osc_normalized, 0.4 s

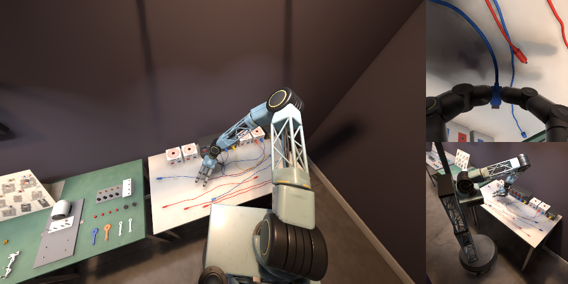R 514 317 958, -19 28 -94, -95 19 25, 9, tips 0 -18 156, 30 126 156, 0 14 159, -30 117 164. Base. Head 6 53. Camera 14 210 1992, 60 6 -80, 10 -100 0

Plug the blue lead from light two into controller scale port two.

[0.213, -0.324, 0.045, 0.004, -0.012, -0.585, 1.00, 0.000, 0.000, 0.000, 0.000, 0.000, 0.000, 0.000, 0.000, 0.000, 0.000, 0.000, 0.000, 0.000, 0.000, 0.000, 0.000, 0.000]
